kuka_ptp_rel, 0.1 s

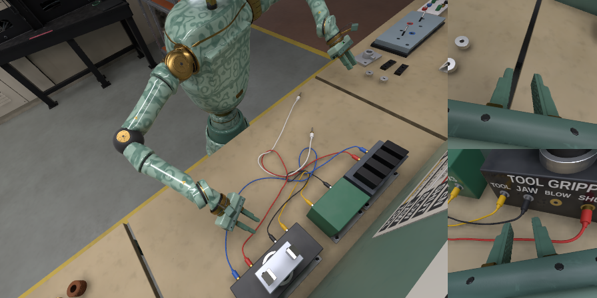R joints 43 81 -56 91 -94 21 -16, 557 -496 898, 77 17 -62, 22 -98 0, 28. L joints 108 76 -121 119 43 -43 -101, 546 352 951, 76 -10 -64, -13 -99 0, 28. Torso joints 306. Base. Camera 666 -606 1596, -45 35 -82, 78 60 -17

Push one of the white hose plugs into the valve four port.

R: PTP_REL {A1 0.51, A2 -1.30, A3 0.54, A4 0.47, A5 1.98, A6 2.70, A7 -5.20}
